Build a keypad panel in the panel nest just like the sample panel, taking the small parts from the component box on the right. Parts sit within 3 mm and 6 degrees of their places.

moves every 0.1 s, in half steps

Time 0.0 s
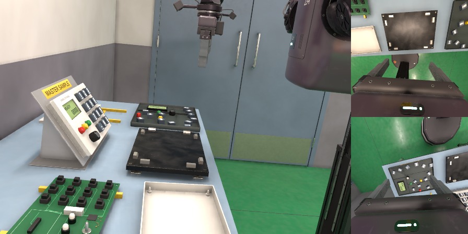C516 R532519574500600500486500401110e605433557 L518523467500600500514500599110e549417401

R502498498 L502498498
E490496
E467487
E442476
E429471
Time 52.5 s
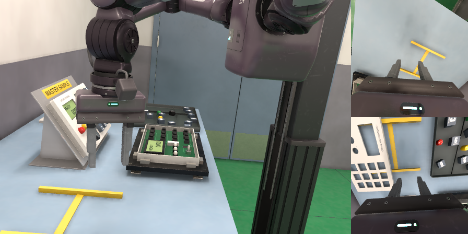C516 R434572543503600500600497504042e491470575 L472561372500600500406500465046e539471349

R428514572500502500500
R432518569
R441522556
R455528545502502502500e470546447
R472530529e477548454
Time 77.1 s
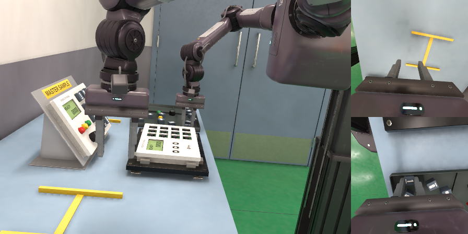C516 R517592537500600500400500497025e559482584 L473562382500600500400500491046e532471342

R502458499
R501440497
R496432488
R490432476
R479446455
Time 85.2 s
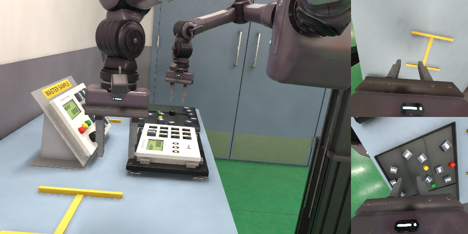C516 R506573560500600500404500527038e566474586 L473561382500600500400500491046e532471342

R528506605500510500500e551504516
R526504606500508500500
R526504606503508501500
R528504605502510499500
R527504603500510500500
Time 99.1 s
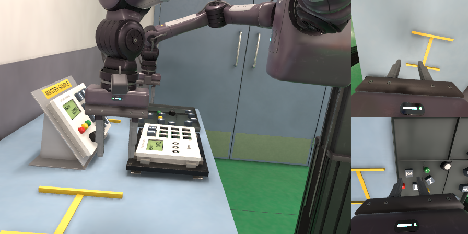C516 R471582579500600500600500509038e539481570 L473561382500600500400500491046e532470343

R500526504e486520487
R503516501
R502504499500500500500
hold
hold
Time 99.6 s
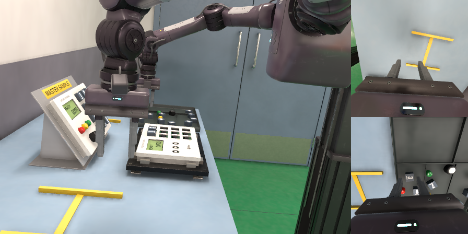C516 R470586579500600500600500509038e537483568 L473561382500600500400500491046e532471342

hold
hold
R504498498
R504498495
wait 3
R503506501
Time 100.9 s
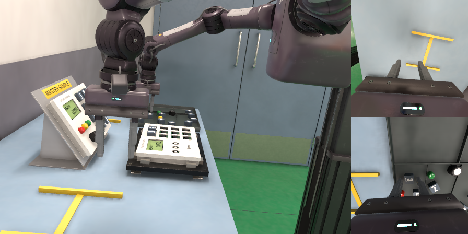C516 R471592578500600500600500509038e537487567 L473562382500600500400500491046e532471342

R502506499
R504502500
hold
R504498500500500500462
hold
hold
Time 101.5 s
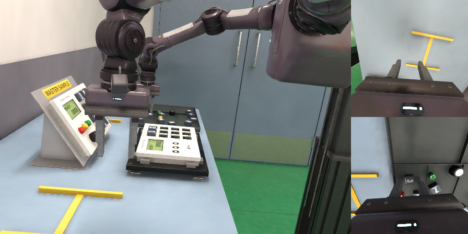C516 R471593578500600500600500509038e536487567 L473561382500600500400500491046e532471342

hold
hold
hold
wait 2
R502490499
R502478499
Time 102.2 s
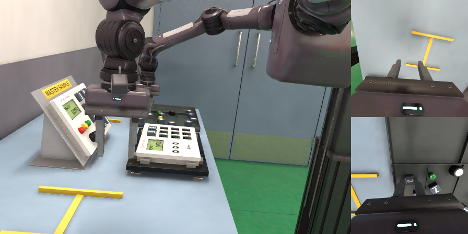C516 R470592578500600500600500509025e536487567 L473562382500600500400500491046e532471342

R504458500
R504442500500498500500
R505432493500490500500
R506432481500482500500
R509444466500466500500
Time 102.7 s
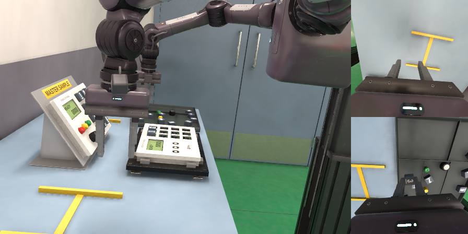C516 R471577576500600500599500516025e540478571 L473561382500600500400500491046e532471342

R512460451500450500500
R515478438500436500500
R517492428500424500500e492476489
R516498424500420500500e488482486
R515496422498418501500e491498491
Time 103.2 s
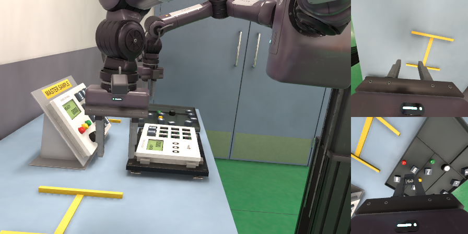C516 R474572559500600500570500571025e541471571 L473562382500600500400500491046e532471342

R515498422497418499500
R518500423499420498500
R516498424500420500500
R515498422498418501500
R515496422498418501500
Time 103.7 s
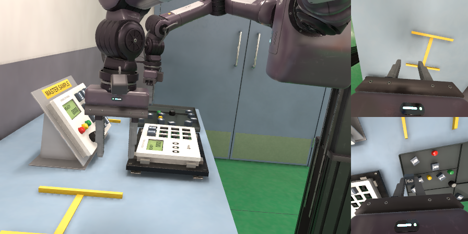C516 R477571537500600500499500600025e538468567 L473562382500600500400500491046e532471342

R516498424500418500500e476496472
R516498424500420500500e474498468
R518498423498420501500
R516498424498418501500
R516498424500418500500
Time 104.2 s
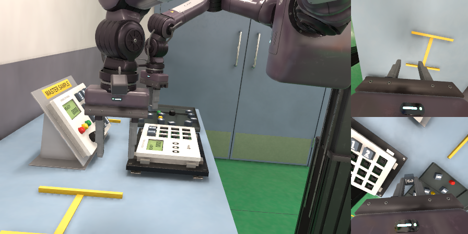C516 R481571516500600499429500570025e531465559 L473562382500600500400500491046e532471342

R516498424500420500500
R516500426498422501500
R515508438498432501500
R512514451500444500500
R507520467500462500500
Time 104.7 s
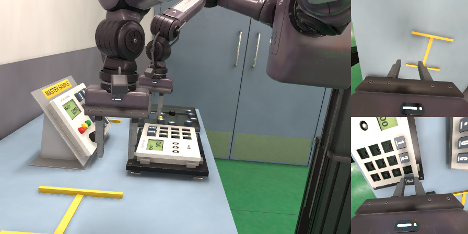C516 R484573497500600500400500510025e525463546 L473562382500600500400500491046e532471342

R505522479500478500500
R505520493500490500500
R503512501
hold
R503500501
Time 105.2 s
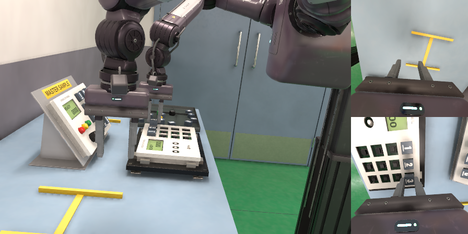C516 R485577494500600500400500500025e523465543 L473562382500600500400500491046e532471343

hold
hold
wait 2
R502500504
hold
R502498504
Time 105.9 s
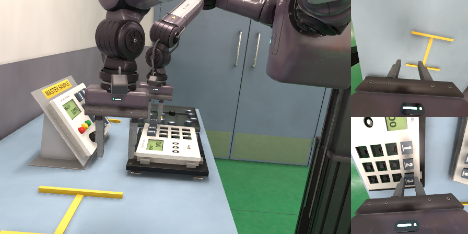C516 R485577495500600500400500500025e523465543 L473562382500600500400500491046e532471342

hold
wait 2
R501500502
R501502502
R504506503
R504508503
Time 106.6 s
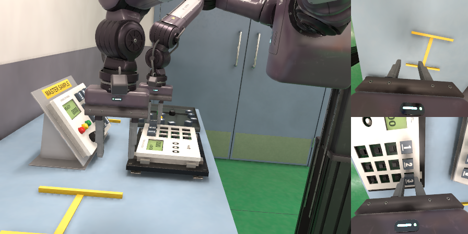C516 R485578495500600500400500500025e523466543 L473562382500600500400500491046e532471342

R503508501
R503508501
R503508501
R501508502
R504510503500498500500
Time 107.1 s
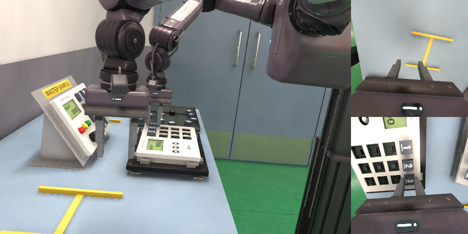C516 R484581495500600500400500500025e522467543 L473562382500600500400500491046e532471342

R504510503
R504512503
R504516503
R504520503
R504522503
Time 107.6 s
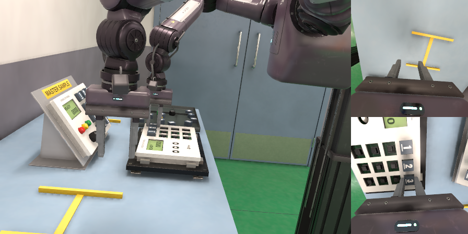C516 R484581495500600500400500499025e522468542 L474561382500600500400500491046e531471343

R499500503500500500500
R502500504
hold
hold
hold
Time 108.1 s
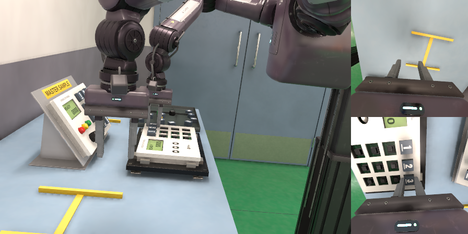C516 R484581495500600500400500499025e522468543 L473562382500600500400500491046e532471343

hold
R503500501500500500510
R504500503499500498504
hold
hold
hold
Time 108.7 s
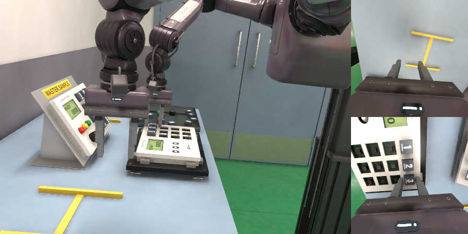C516 R484581495500600500400500499031e522468543 L473562382500600500400500491046e532471343

R503500501
hold
hold
R503496501
R503492501
R504484503
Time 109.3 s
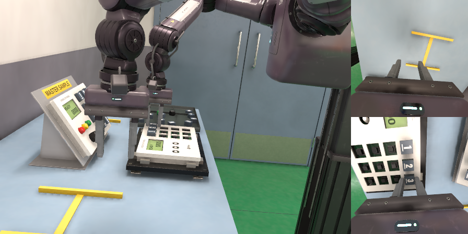C516 R485581495501600500400501499029e522468543 L473562382500600500400500491046e532471342

R504470503500502500500
R504458507500504500500
R513456520501512502500
R521462536500522500509
R532476558500534500500
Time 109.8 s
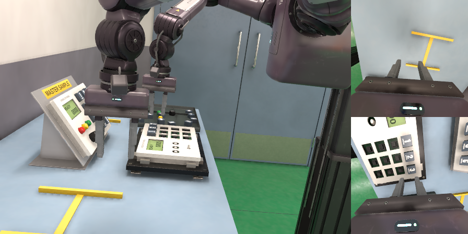C516 R488571500500600500401500512029e526462549 L473562382500600500400500491046e532471342

R542490575500544500500
R552502586500550500500
R555506591500556500500
R556510595500558500500e568528582
R555510596500558500500e578532579
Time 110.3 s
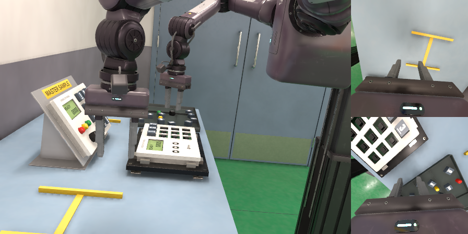C516 R502572524500600500419500559038e542465571 L473561382500600500400500491046e532471342

R555510596500558500500e586536573
R555510596502558499500e591540565
R556510595502558499500e590532550
R555512593500556500500e594522541
R551512588500554500500e588524530
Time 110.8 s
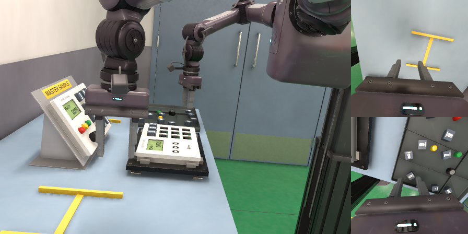C516 R517575550500600500462500593038e569474587 L473561382500600500400500491046e532471343

R547516581502550499500e579532522
R539526565502540499500
R530532548500530500500
R517534527501518502500
R509534513
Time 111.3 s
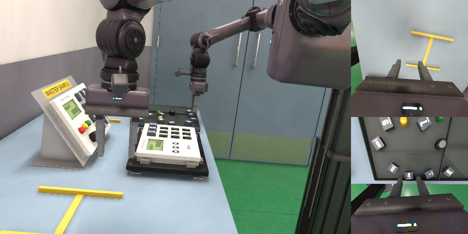C516 R524583564500600500491500600038e585480591 L473561382500600500400500491046e532471343

R505524504500502500500e489510501
R502514499e489508501
R502506499e492502502
Re494498501
hold
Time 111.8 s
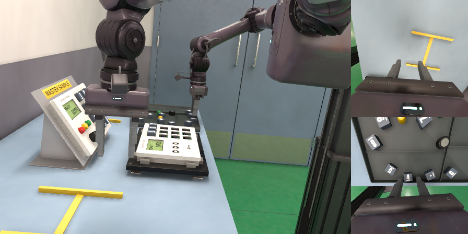C516 R525586564500600500491500600038e584481591 L473561382500600500400500491046e532471343

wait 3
R501498497
hold
hold
R502500499
hold
hold
R504506498
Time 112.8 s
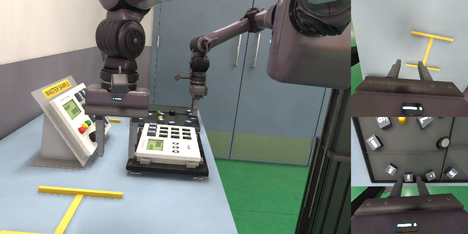C516 R524586564500600500491500600038e584481591 L473561382500600500400500491046e532471343

R504516495
R504522495502502499500
R505522497
R504520498
R502516499
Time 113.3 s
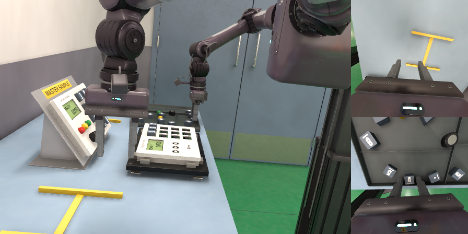C516 R525592563500600501492499600038e581482590 L473561382500600500400500491046e532471343

hold
hold
R502500499498500501462
hold
R503498501500500500500
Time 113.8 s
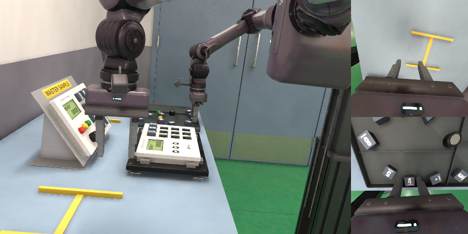C516 R525593563500600500492500600038e581483590 L473561382500600500400500491046e532471343

hold
hold
hold
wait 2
R502490499
R502478499
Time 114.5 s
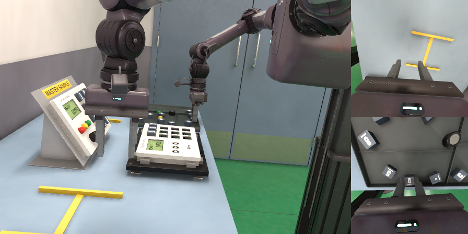C516 R525592563500600500492500600025e581482590 L473561382500600500400500491046e532471343

R502458499
R501442497
R498432488
R495432473
R487446453
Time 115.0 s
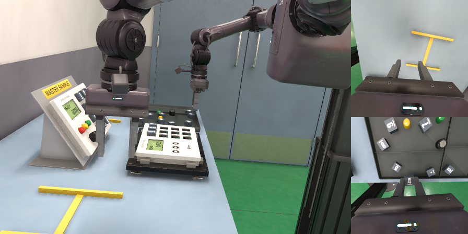C516 R524577560500600500492500600025e585480591 L473561382500600500400500491046e532471343

R479462434500502500500
R473480415
R469492403500502500500
R468498397e393486464
R468498395500502500500e394484456
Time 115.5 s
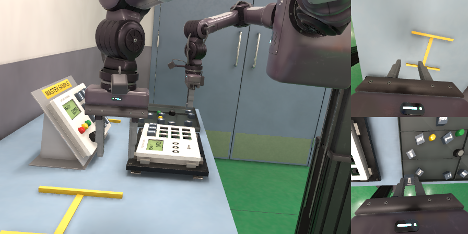C516 R516572537500600501494499600025e564477586 L473561382500600500400500491046e532471343

R468498397498504501500
R469498399
R468498397500502500500
R468498397500502500500e413496424
R467498398498502501500e422482417
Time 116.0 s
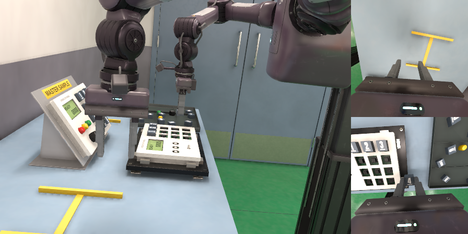C516 R506571508500600501496499600025e538476569 L473561382500600500400500491046e532470343

R468498400498502501500e431484412
R468498400
R471498402500502500500e447498404
R476506415e459492409
R478514432499502503500e472500429
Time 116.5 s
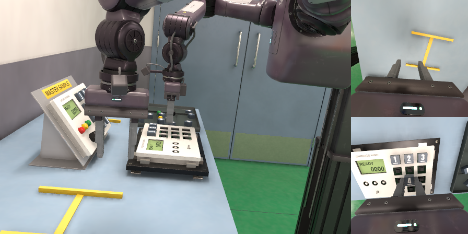C516 R497572481501600501498499600025e522473544 L473562382500600500400500491046e532471343

R485520454e482508448
R492522472498502501500e489514465
R496516488e494514485
R500512500
R504506503
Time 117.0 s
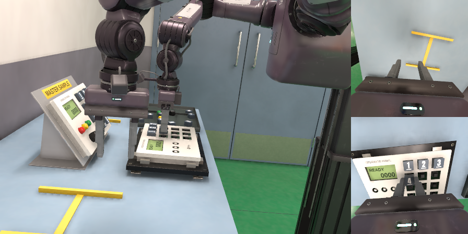C516 R494577474500600500500500600025e519476536 L473562382500600500400500491046e532471343

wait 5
R504500503
hold
hold
hold
hold
R502498504
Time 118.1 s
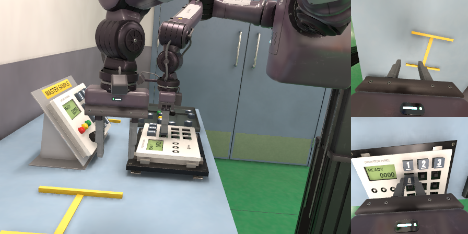C516 R494578474500600500499500600025e519476536 L473562382500600500400500491046e532471343

hold
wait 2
R503500501
R503502501
R502506504
R502508504
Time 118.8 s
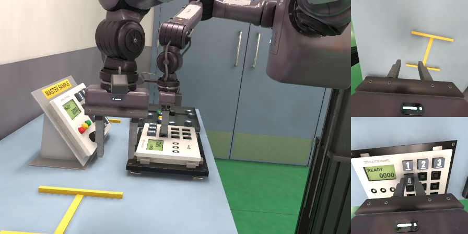C516 R494578474500600500499500600025e519476536 L473562382500600500400500491046e532471343

R503508501
R503508501
R501508502
R501510502
R501514502
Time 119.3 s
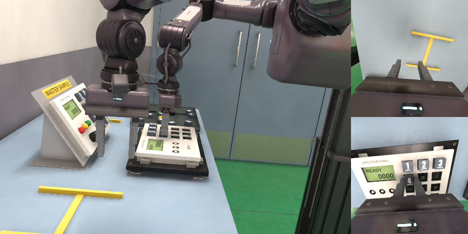C516 R494580474500600500499500600025e519477536 L473561382500600500400500491046e532471343

R502518504
R502522504
R502526504
R501500502
R500492504
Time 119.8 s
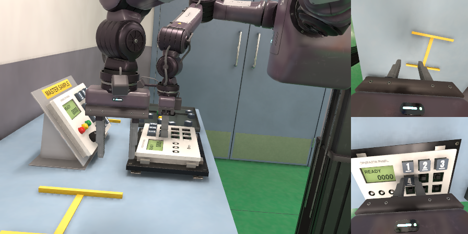C516 R494581474500600500499500600025e519478536 L473562382500600500400500491046e531471343

hold
hold
hold
hold
R503498501
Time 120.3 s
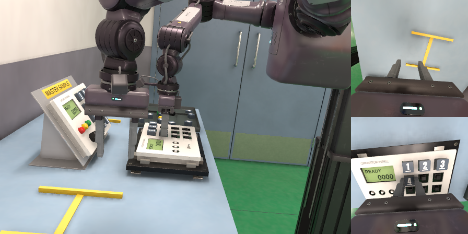C516 R494580474500600500499500600025e519478536 L473561382500600500400500491046e532471342

hold
hold
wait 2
R504496503500500500510
R504496503500500500505
hold
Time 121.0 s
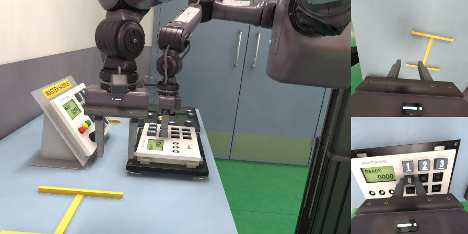C516 R494581474500600500499500600034e519478536 L473562382500600500400500491046e532471342

hold
hold
R501500502
hold
hold
hold
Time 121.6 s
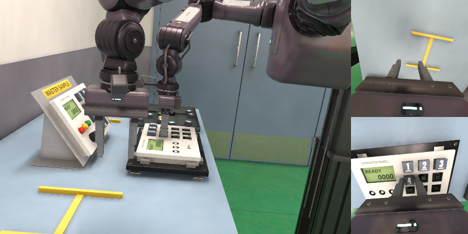C516 R494581474500600500499500600030e519478536 L473562382500600500400500491046e532471343

hold
hold
R503490501
R504478503
R503466505
R505460509500498500500
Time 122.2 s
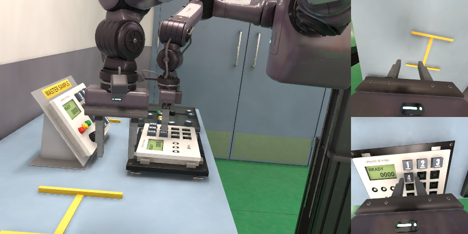C516 R494575475500600500499500600030e519475537 L473562382500600500400500491046e532471343

R509458522500494500500
R513460538500488500508
R521474561500480500500
R527490581500474500500
R530504595500470500500
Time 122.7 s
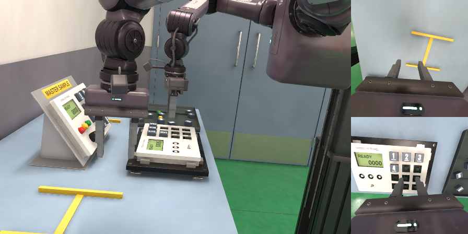C516 R499569490500600500482500598038e525469550 L473562382500600500400500491046e532471343

R533510602500468500500e548486574
R534510604500466500500e556490577
R534510604500466500500e561496574
R534512604500466500500e568498570
R533512602500466500500e575512569
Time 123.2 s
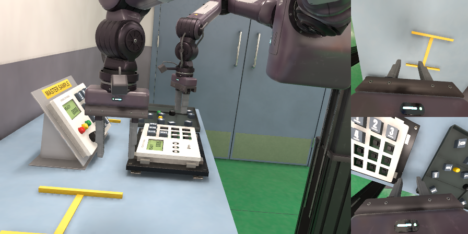C516 R508572518499600500451500587038e542467571 L473562382500600500400500491046e532471342

R534510604500466500500e582524566
R534512604502466499500e586524561
R533514598502468499500e581530548
R529518591500470500500e575526535
R525526573500476500500e558524524
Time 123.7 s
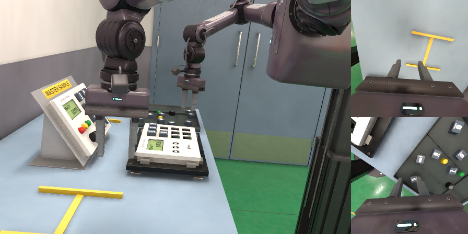C516 R517576544500600499428500569038e566474587 L473561382500600500400500491046e532471343

R516532552500482500500e537528514
R511536530502490499500e512526505
R506534515503496501500e501522502
R502524504501498502500e496518500
R502514499e496512500
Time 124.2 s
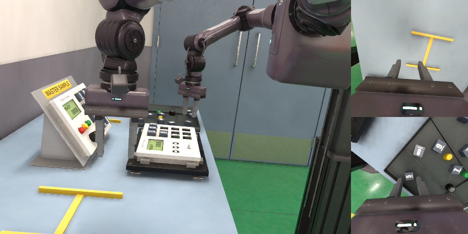C516 R519585550500600500423500564038e572481589 L473562382500600500400500491046e532471343

R502506499
hold
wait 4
R501498497
hold
hold
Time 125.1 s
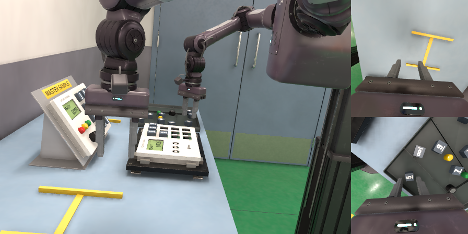C516 R518585550500600500423500564038e572481589 L473561382500600500400500491046e532471343

hold
R503508501500496500500
R503518501500492500500
R503524501500492500500
R502526499500494500500
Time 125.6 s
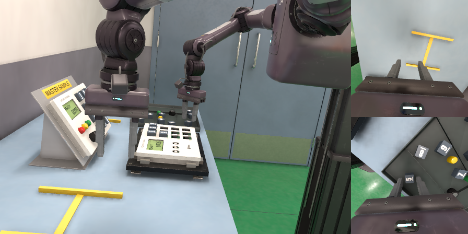C516 R519590550500600500420500560038e570482588 L473561382500600500400500491046e532471343

R502522499
R501516502
R503508501
R502502499
hold
R502498499500500500462
